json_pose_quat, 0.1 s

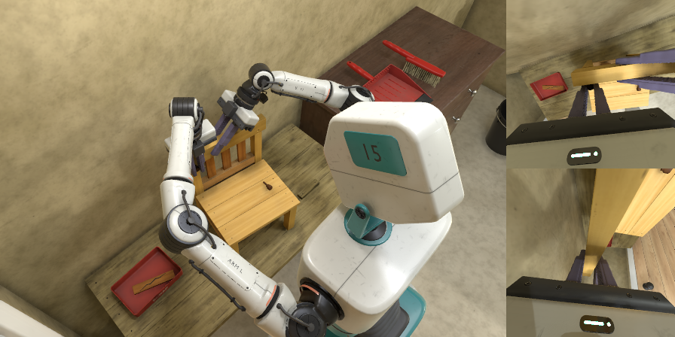R 575 12 356, 14 67 -73, -98 20 -1, 26. L 557 91 345, 3 -1 -100, -20 -98 0, 15. Base. Camera -40 453 1321, 40 -40 -82, -72 -70 -1
{"right": {"position": [0.575, 0.012, 0.356], "rotation": [0.285, -0.591, 0.720, 0.229], "gripper": 0.026}, "left": {"position": [0.557, 0.091, 0.345], "rotation": [0.003, 0.995, -0.102, 0.013], "gripper": 0.015}, "base": [0.000, 0.000, 0.000]}

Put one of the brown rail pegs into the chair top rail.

{"right": {"position": [0.569, 0.011, 0.349], "rotation": [0.278, -0.602, 0.710, 0.237], "gripper": 0.000}, "left": {"position": [0.567, 0.090, 0.344], "rotation": [0.004, 0.995, -0.100, 0.020], "gripper": 0.000}}
